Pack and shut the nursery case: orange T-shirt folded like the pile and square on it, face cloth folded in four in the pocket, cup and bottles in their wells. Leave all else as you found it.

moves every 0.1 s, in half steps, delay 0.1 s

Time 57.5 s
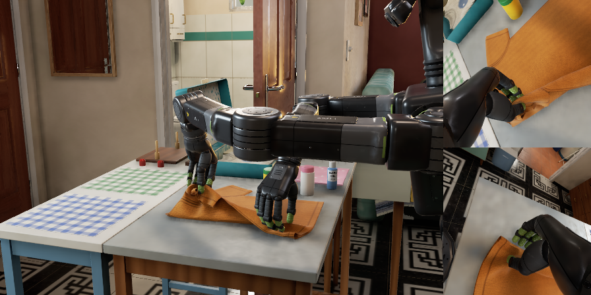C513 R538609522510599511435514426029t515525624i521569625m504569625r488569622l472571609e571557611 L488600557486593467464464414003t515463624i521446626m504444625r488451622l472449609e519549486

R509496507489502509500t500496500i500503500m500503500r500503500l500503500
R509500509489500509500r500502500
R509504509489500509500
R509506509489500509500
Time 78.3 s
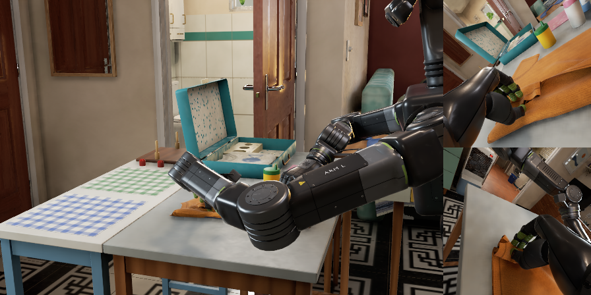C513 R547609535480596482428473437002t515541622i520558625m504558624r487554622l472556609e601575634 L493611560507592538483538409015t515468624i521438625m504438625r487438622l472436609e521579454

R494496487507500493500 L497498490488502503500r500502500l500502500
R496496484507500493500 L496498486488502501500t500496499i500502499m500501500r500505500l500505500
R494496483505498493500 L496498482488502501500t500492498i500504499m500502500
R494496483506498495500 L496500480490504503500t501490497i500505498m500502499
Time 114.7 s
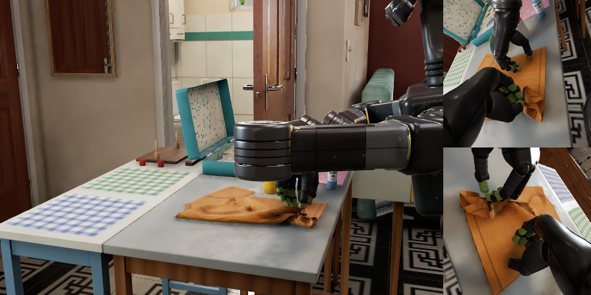C513 R555613569500600500404500472031t515524624i521569625m504570625r487571622l472573609e620567644 L549605539500600500514500401000t516457622i521443624m504441624r487439622l472437609e518548444

R500504498 Lm500498501
R500506498
R500506500
R502506500 Lt500501500
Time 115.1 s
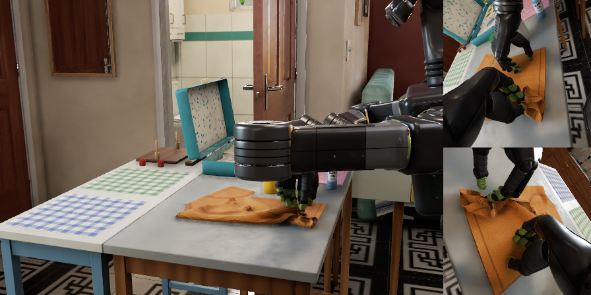C513 R554614569500600500404500472031t515523624i521569625m504570625r487571622l472573609e620568644 L549605539499600500514500401012t515467624i521440626m504440625r487439622l472437609e518548444

hold
Ri500501500
R502504500
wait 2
L504504502500502500500t500499500i500501500m500501500r500501500l500501500
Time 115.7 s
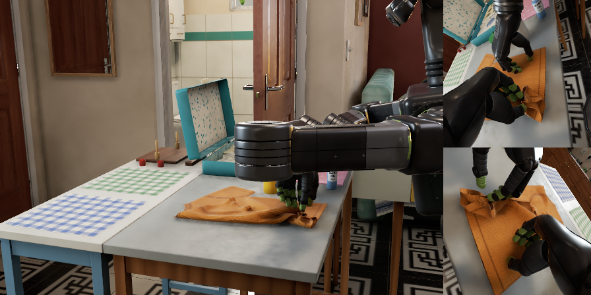C513 R554614569500600500404500472031t515524624i521570625m504570625r487571622l472573609e620568644 L549605539500600500514500401012t515467624i521440626m504439625r487439622l472437609e518548444

Ri500500501 L506512503500506500500i500502500m499500500l500502500
R502502500t500500501 L509516505500508502500t500495499i500504499m500501500r500501500
L508516503500508502500t500498500i500501500m500502500r500501500
R502504500i501501500 L508514501500508500500t500497499i500503499m500501500r500506500l500505500
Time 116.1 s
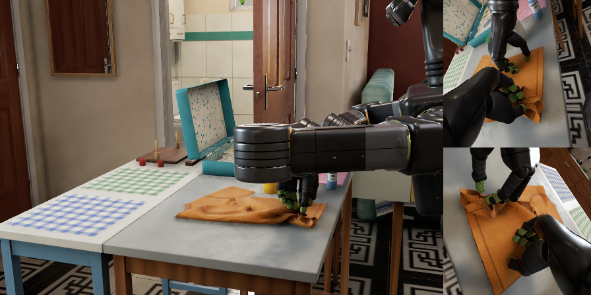C513 R554614569500600500404500472031t515524624i521569626m504570625r487571622l472573609e620568644 L550607540499600500510500401008t515465624i521442625m504440625r487440622l472439609e518550446

L506512497500508500500t500501500i500499500m500501500r500501500l501500500
R502504500 L504508496500508500500l500499500
L501508492500508500500
L498508486500510500500
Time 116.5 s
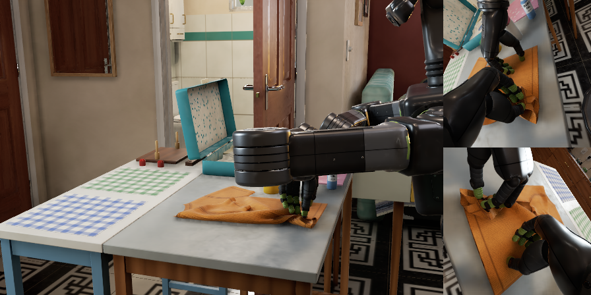C513 R554614569500600500404500472031t515524625i522570626m504570625r487571622l472573609e620568644 L551610540499600500505500400008t515464624i521442625m504441625r487442622l473439609e518551445

L496508480500510500500
Rt500499500 L496508478500508500500
Ri499501500 L496508478500506500500
R502502500 L495506476500506500500
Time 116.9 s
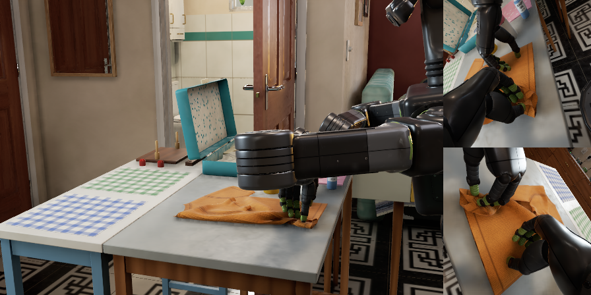C513 R554614569500600500404500472031t515524625i522570626m504570625r487571622l472573609e620568644 L550612537499600500499500400008t515465624i521442625m504441625r487441622l472439609e519551441

Rt500499499 L493504477500506500500
R502504500 L494504479500504500500
L494504479500504500500
L493504477
